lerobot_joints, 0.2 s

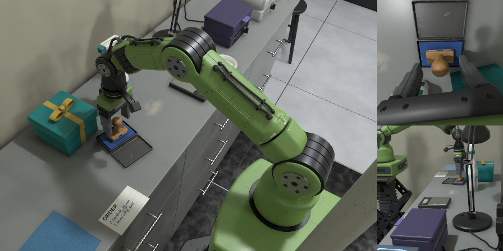R joints 0 59 -8 71 -11 49 8, 536 -26 78, 1 0 -100, 7 100 0, 70. Torso joints 279. Camera 78 499 855, 26 -61 -75, -86 -50 11
{"j1.pos": 0.2, "j2.pos": 59.1, "j3.pos": -8.3, "j4.pos": 70.8, "j5.pos": -11.1, "j6.pos": 49.4, "j7.pos": 7.7, "grip.pos": 75, "t1.pos": 279.2}

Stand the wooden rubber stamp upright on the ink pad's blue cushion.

{"j1.pos": 0.5, "j2.pos": 54.8, "j3.pos": -7.9, "j4.pos": 69.7, "j5.pos": -11.3, "j6.pos": 54.8, "j7.pos": 8.0, "grip.pos": 75, "t1.pos": 279.2}
